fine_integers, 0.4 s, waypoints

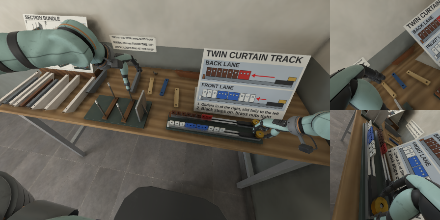R 457 -314 51, 0 0 -100, 63 77 0, 13, tips 7 22 105, 18 58 106, 5 37 58. L 468 203 262, 7 -22 -97, -99 8 -9, 81, tips 13 10 103, 18 -87 105, 4 -89 105. Base. Head 12 46. Camera 122 16 551, 61 14 -78, 20 -98 -2
45691,-31388,5121,-10543,-29561,1,1327,715,2185,10516,1839,5824,10593,548,3720,5809,46834,20320,26179,20396,-22360,3193,8060,1251,1010,10333,1775,-8730,10485,354,-8940,10540,0,0,0,2011,8005

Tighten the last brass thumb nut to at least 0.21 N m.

45698,-31421,5138,-10559,-29559,12,1595,1496,1899,10504,1134,6104,10567,547,3721,5739,46837,20296,26182,20395,-22359,3204,8060,1264,1045,10361,1777,-8939,10478,361,-9011,10523,-1,1,-1,2039,7993
